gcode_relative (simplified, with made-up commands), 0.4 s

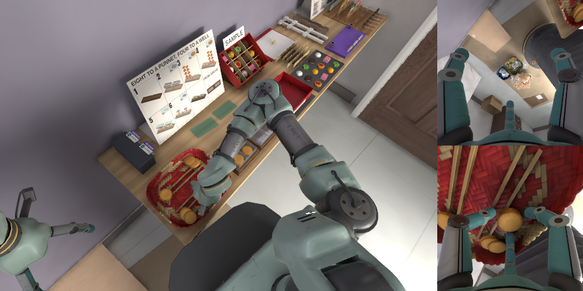R 354 -81 24, 18 2 -98, -97 -17 -18, 58, tips 0 -37 147, 32 19 147, -32 19 147. L 378 304 294, 0 0 -100, 0 -100 0, 142, tips 0 82 147, 71 -41 147, -71 -41 147. Base. Camera 109 100 873, 38 -37 -85, -63 -77 5

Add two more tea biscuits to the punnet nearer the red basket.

T1 G91 G1 X0.0 Y-0.3 Z-0.8 A0.0 B0.0 C0.0 S51.7
T1 M100 (thumb) 0.0 5.3 -0.2
T1 M100 (index) -4.0 -3.1 0.1
T1 M100 (middle) 5.3 -3.2 -0.1
